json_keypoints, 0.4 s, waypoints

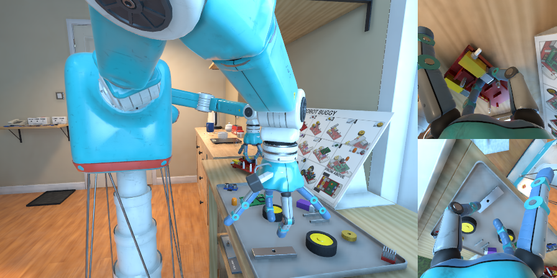R 286 -435 882, 0 0 -100, 21 98 0, 35, tips 0 -24 123, 92 0 112, 0 24 123, -96 0 109. L 503 86 850, 0 2 -100, 98 20 1, 11, tips 0 12 123, 95 0 109, 0 -12 123, -97 0 107. Base. Camera 63 -761 1111, 27 95 -17, 96 -27 -1
{"right": {"points": [286.2, -434.4, 1001.7, 280.2, -461.5, 881.7, 291.9, -407.6, 881.6], "thumb": [0.0, -24.1, 123.1], "index": [91.9, 0.0, 112.3], "middle": [0.0, 24.4, 122.9], "ring": [-95.8, 0.0, 108.5]}, "left": {"points": [502.6, 83.2, 969.7, 518.2, 89.2, 849.8, 487.7, 82.8, 849.6], "thumb": [0.0, 12.5, 122.6], "index": [94.6, 0.0, 108.9], "middle": [0.0, -12.1, 123.0], "ring": [-97.5, 0.0, 107.4]}, "base": [0.0, 0.0, 0.000]}

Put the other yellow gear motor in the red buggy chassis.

{"right": {"points": [286.2, -434.4, 1001.7, 280.2, -461.5, 881.7, 291.9, -407.7, 881.7], "thumb": [0.0, -23.6, 122.7], "index": [95.0, 0.0, 109.3], "middle": [0.0, 24.9, 123.3], "ring": [-96.1, 0.0, 108.3]}, "left": {"points": [502.6, 83.1, 969.7, 526.7, 90.8, 849.9, 479.4, 80.9, 849.5], "thumb": [0.0, 23.9, 119.4], "index": [97.9, 0.0, 105.8], "middle": [0.0, -19.1, 123.0], "ring": [-100.5, 0.0, 104.4]}}
